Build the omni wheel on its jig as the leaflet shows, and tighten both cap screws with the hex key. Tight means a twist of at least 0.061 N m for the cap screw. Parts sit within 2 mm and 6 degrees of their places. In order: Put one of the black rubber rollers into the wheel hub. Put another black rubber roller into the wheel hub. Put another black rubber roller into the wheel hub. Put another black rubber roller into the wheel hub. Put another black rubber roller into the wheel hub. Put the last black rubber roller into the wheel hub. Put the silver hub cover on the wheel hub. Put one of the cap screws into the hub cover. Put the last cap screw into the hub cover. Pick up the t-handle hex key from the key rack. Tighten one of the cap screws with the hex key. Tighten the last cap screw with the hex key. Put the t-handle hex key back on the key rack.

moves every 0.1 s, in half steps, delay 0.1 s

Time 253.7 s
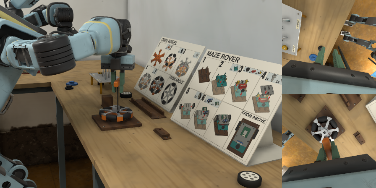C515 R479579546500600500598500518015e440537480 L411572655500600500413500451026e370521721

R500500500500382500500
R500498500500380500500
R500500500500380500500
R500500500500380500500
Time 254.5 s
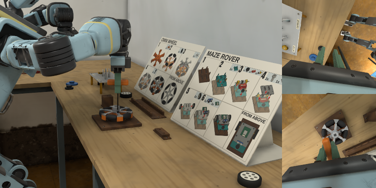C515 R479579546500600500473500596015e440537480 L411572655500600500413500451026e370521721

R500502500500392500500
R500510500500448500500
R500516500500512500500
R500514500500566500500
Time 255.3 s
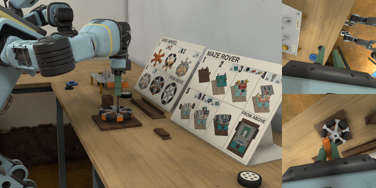C515 R479581546500600500510500599015e440538480 L411572655500600500413500451026e370521721

R500502500500616500500
R500502500502616500500
R498502500502614500500
R498502498500616500500
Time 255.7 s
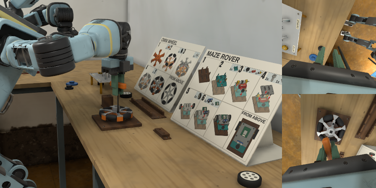C515 R479581546501600500582499557015e440538480 L411572655500600500413500451026e370521721

R500502498500618502500
R500504498500618502500
R500504498500618500500
R500504500500616500500e502506500
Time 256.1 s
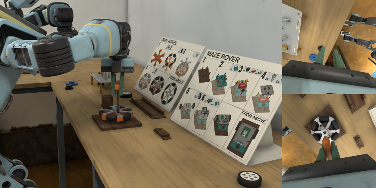C515 R478581546501600500593500464015e440538480 L411572655500600500413500451026e370521721

R502504500500616500500e504504503
R502504500500614502500e502502500
R502504500500614500500
R500504500500614500500
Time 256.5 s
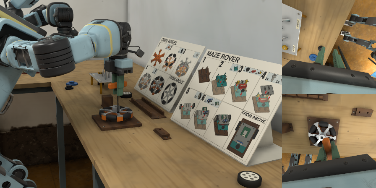C515 R479581546500600500544500410015e440538480 L411572655500600500413500451026e370521721

R500504500500614500500
R500504500500616500500
R500504500500614500500
R500504500500614500500
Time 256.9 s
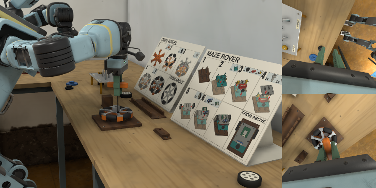C515 R479581546500600500461500408015e440538480 L411572655500600500413500451026e370521721

R500504500500614500500
R500504500500614500500
R500504500500616500500
R500504500500610500500
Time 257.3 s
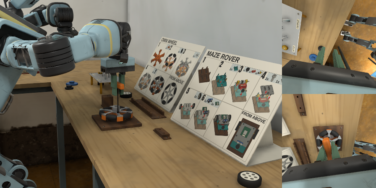C515 R479582546500600500405500469015e440538480 L411572655500600500413500451026e370521721

R500504500500572500500
hold
hold
hold
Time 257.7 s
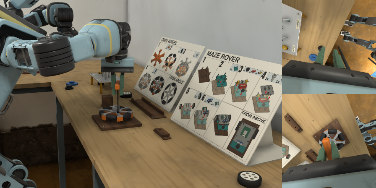C515 R479582546500600500400500501015e440537480 L411572655500600500413500451026e370521721

R500494500500478500500
R500484500500452500500
R500484500500420500500
R500494500500396500500
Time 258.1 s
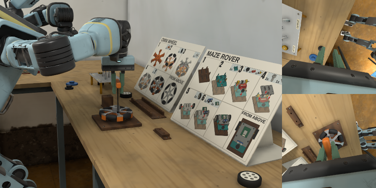C515 R479579546500600500409500458015e440537480 L411572655500600500413500451026e370521721

R500500500500384502500
R500500498500380500500e502506500
R500500500500380500500e502508500
R498502500498380500500
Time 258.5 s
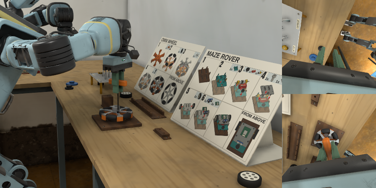C515 R478580546500600500475500403015e440538480 L411572655500600500413500451026e370521721

R500500500498380500500
R500498500500380500500
R502498500500382500500
R500500500500380500500
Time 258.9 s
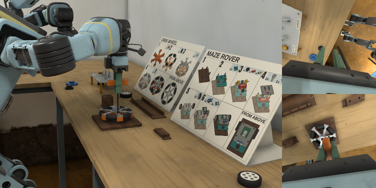C515 R479579546500600500550500413015e440537480 L411572655500600500413500451026e370521721

R500500500500380500500
R500500500500380500500
R502500500500380500500
R500500500500380500500
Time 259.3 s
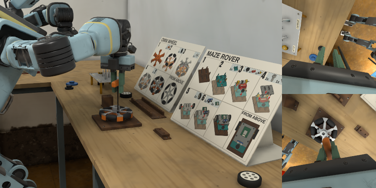C515 R479579546500600500600500496015e440537480 L411572655500600500413500451026e370521721

R500500500498380500500
R500500500498382500500
R500500500500380500500
R500500500500380500500
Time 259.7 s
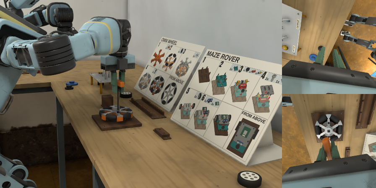C515 R479579546500600500566500575015e440537480 L411572655500600500413500451026e370521721

R500500500500380500500
R500500500500380500500
R500500500500380500500
R500500500500380500500
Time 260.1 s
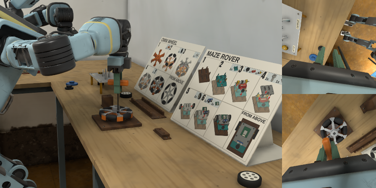C515 R479579546500600500494500600015e440537480 L411572655500600500413500451026e370521721

R500500500500382500500
R500502500500392500500e502506500
R500512500500446500500e502510500
R500518500500512500500
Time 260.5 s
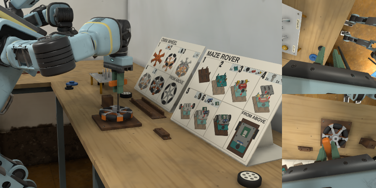C515 R479581546500600500434500575015e440538480 L411572655500600500413500451026e370521721

R500512500500566500500
R500504500500600500500
R500504500500612500500
R500504500500616500500
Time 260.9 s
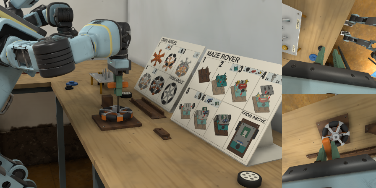C515 R479582546500600500489500599015e440538480 L411572655500600500413500451026e370521721

R500504500500616500500
R500504500500616500500
R498504500500616500500
R498504500500616500500
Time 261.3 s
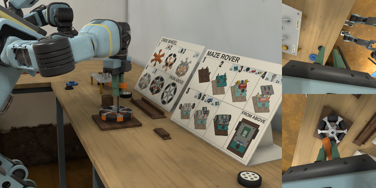C515 R479582546501600500567500574015e440538480 L411572655500600500413500451026e370521721

R498504498502616500500
R500504498502616502500
R500504498500616502500
R500504500500616502500
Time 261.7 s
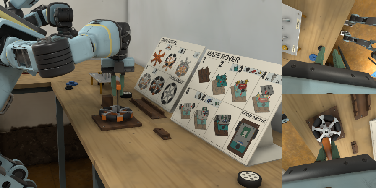C515 R479582546500600500600500498015e440538480 L411572655500600500413500451026e370521721

R500506500500618500500
R500506500500616500500e504504501
R502506500500616500500e502506500
R502506500500616500500
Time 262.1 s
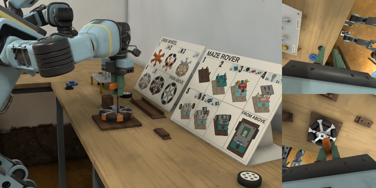C515 R478582546500600500564500423015e440538480 L411572655500600500413500451026e370521721

R502506500500616500500
R500506500500616500500
R500506500500616500500
R500506500500616500500
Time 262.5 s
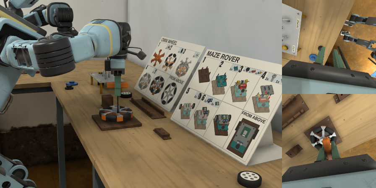C515 R479582546500600500485500401015e440538480 L411572655500600500413500451026e370521721

R500506500500618500500
R500506500500616500500
R500506500500616500500
R500506500500616500500
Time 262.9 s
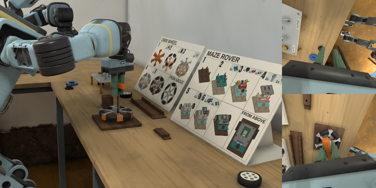C515 R479582546500600499410500457015e440537480 L411572655500600500413500451026e370521721

R500506500500614500500
R500506498500578500500
R500506498500532500500
hold
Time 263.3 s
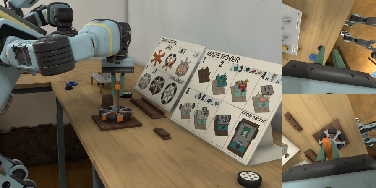C515 R479582546500600500400500500015e440537480 L411572655500600500413500451026e370521721

hold
R500494500500502500500
R500486500500496500500
R498486500500456500500
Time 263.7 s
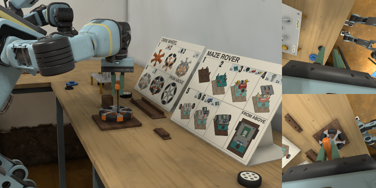C515 R479580546500600500400500499015e440537480 L411572655500600500413500451026e370521721

R498494500500412500500
R500498500500390500500e502506500
R500500500500386500500
R500500498500386502500
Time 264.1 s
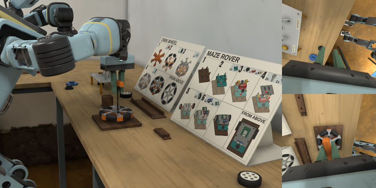C515 R478580546500600500427500432015e440538480 L411572655500600500413500451026e370521721

R500498498500386500500
R500500500500386500500
R500502500498386500500
R500500500498386500500
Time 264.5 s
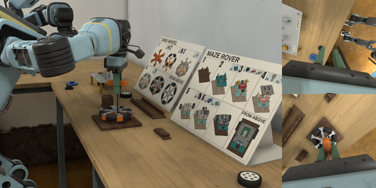C515 R478580546500600500513500401015e440538480 L411572655500600500413500451026e370521721

R500500500500384500500
R500500500500386500500
R502500500500386500500
R500500500500386500500
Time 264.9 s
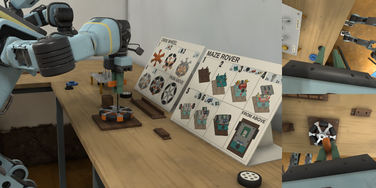C515 R478580546500600500577500436015e440537480 L411572655500600500413500451026e370521721

R500500500500384500500
R500500500500384500500
R500500500498386500500
R500500500498386500500
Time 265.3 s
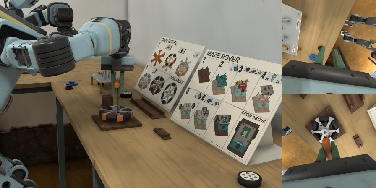C515 R478580546500600500599500516015e440537480 L411572655500600500413500451026e370521721

R500500500500386500500
R502500500500386500500
R502500500500384500500e504506501
R500498500500384500500
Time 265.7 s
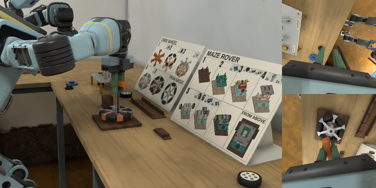C515 R479580546500600500543500590015e440537480 L411572655500600500413500451026e370521721

R498500500500386502500
R500500502500386500500
R500500502500386500500
R500500500500386500500
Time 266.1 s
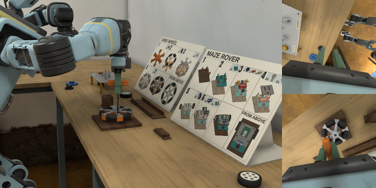C515 R479580546500600500471500596015e440537480 L411572655500600500413500451026e370521721

R500502500500396500500
R500512500500450500500
R500518500500512500500
R500514500500566500500
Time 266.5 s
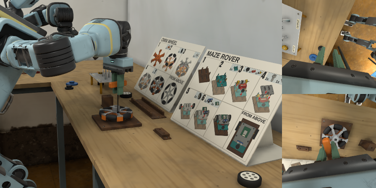C515 R479582546500600500442501582015e440538480 L411572655500600500413500451026e370521721

R500510500500600500500
R500506500502614500500
R500506500502616500500
R500506500500614500500
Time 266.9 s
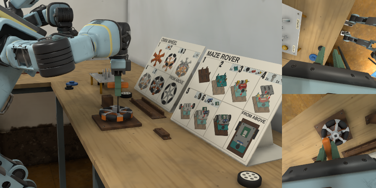C515 R479582546501600500510500599015e440538480 L411572655500600500413500451026e370521721

R500506500500616500500
R500506498500620500500
R500506498502620500500
R500506498502618500500
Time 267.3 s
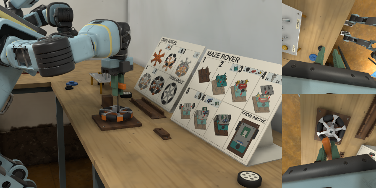C515 R479582546501600500582499557015e440538480 L411572655500600500413500451026e370521721

R500506498500618502500
R502506498500616502500
R502506498500618500500e502506500
R500506498500616500500e502508500
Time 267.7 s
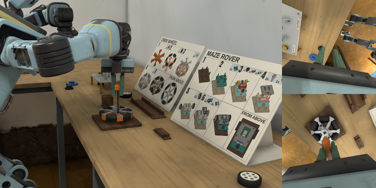C515 R479582546500600500597500474015e440538480 L411572655500600500413500451026e370521721

R500506500500616500500e502504500
R500506500500618500500e502500500
R500506500500616500500e502500500
R500506500500616500500e500502500
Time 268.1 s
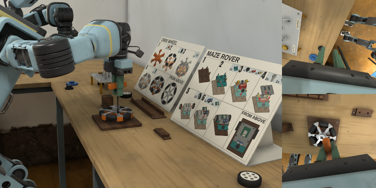C515 R478582546500600500534500406015e440538480 L411572655500600500413500451026e370521721

R500506500500616500500
R500506500500616500500
R500506500500618500500
R500506500502616500500
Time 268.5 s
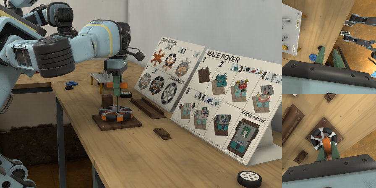C515 R478582546500600499452500412015e440538480 L411572655500600500413500451026e370521721

R500506498502616500500
R500506498500616500500
R500506500500616500500
R502506500500610500500
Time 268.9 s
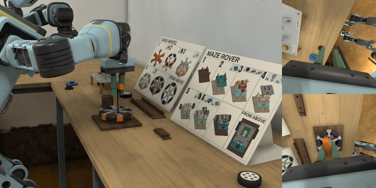C515 R479582546501600500405500468015e440538480 L411572655500600500413500451026e370521721

R502506500500574500500
R500506498500530500500
hold
hold
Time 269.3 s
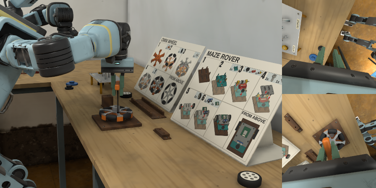C515 R479582546501600500400501500015e440538480 L411572655500600500413500451026e370521721

R500496500500502502500
R502486500500496502500
R500486500500458500500
R498494500500416500500
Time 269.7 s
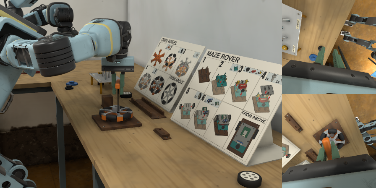C515 R479580546500600500402500479015e440537480 L411572655500600500413500451026e370521721

R498500500498394500500
R500500500500392500500
R500498500500390500500
R500500500500390500500
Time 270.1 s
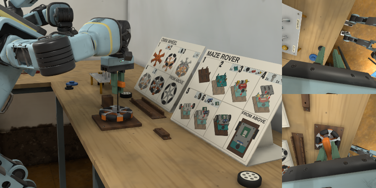C515 R478580546500600500447500415015e440537480 L411572655500600500413500451026e370521721

R500500500500390500500
R500500498500390500500
R500500498500390500500
R500500500498390500500e502506500
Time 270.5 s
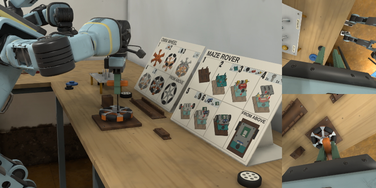C515 R478580546500600500516500401015e440537480 L411572655500600500413500451026e370521721

R500500500498390500500
R500500500500390502500
R502498500500392500500
R500500500500390500500
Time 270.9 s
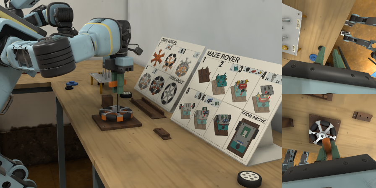C515 R479580546500600500583500444015e440538480 L411572655500600500413500451026e370521721

R500500500500390500500
R500500500500390500500
R500500500500390500500
R500500500500390500500
